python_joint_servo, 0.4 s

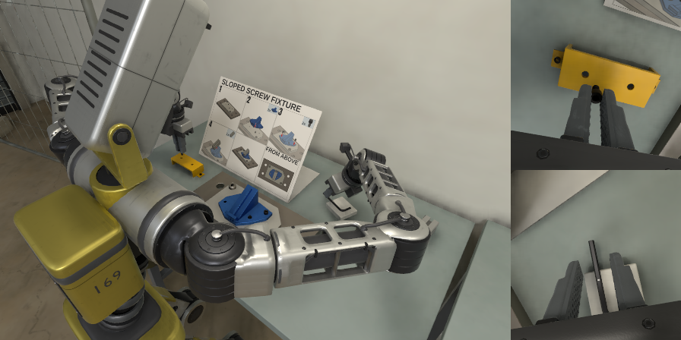R joints 84 42 -96 78 -73 55 -40, 562 -155 54, 18 47 -87, 93 -36 0, 30. L joints 101 75 -108 112 90 -83 41, 384 351 81, 0 0 -100, 7 -100 0, 11. Torso joints 380. Base. Camera -119 -455 713, 58 52 -63, 66 -75 -1
right.servo_j([1.473, 0.724, -1.679, 1.354, -1.274, 0.959, -0.695])
right.gripper.move(0.030)
left.servo_j([1.770, 1.315, -1.881, 1.960, 1.576, -1.442, 0.709])
left.gripper.move(0.011)
torso.move(0.380)
base.move(0.000, 0.000, 0.000)

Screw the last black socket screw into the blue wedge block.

right.servo_j([1.474, 0.725, -1.678, 1.354, -1.273, 0.960, -0.695])
left.servo_j([1.789, 1.150, -1.878, 2.138, 1.591, -1.429, 1.397])
left.gripper.move(0.000)
torso.move(0.379)
